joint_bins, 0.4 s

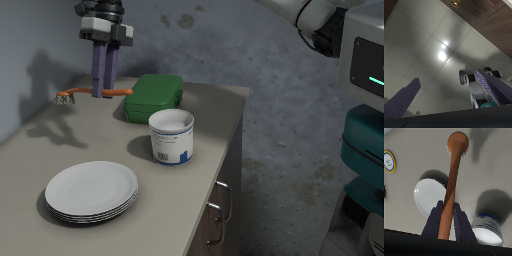R joints -38 117 32 68 -46 73 -124, 533 -487 183, 32 31 -90, -84 -34 -42, 24. L joints 153 50 -131 91 -54 102 -150, 419 335 301, 0 0 -100, 0 -100 0, 128. Torso joints 382. Camera 850 528 669, -42 -76 -49, -87 49 -3

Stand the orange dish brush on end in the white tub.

184 69 127 175 113 133 174 29 128 128 128 127 128 129 128 255 127
